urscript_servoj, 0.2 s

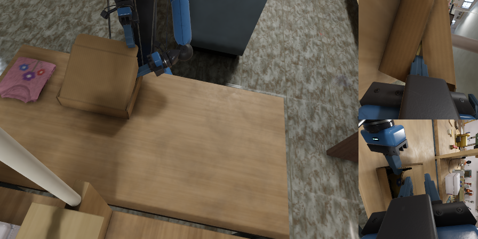R joints -55 -11 104 -39 -45 -33, 421 98 191, 79 35 -51, 53 4 85, 28. L joints 18 0 64 77 -71 -23, 470 127 73, 47 -81 -34, 16 -29 94, 0. Torso joints 842. Base. Camera 1125 348 901, -50 0 -87, -17 98 10
servoj([-0.9581, -0.1839, 1.8108, -0.6816, -0.7851, -0.5765]) # right
rq_move(178) # right
servoj([0.3164, -0.0070, 1.1117, 1.3425, -1.2398, -0.3952]) # left
rq_move(255) # left
set_torso([0.842])
set_base([0.000, 0.000, 0.0000])

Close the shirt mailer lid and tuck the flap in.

servoj([-0.9533, -0.1773, 1.8061, -0.6639, -0.7927, -0.5927]) # right
rq_move(176) # right
servoj([0.3144, -0.0009, 1.0960, 1.3372, -1.2342, -0.3948]) # left
rq_move(243) # left
set_base([0.000, 0.000, 0.0002])
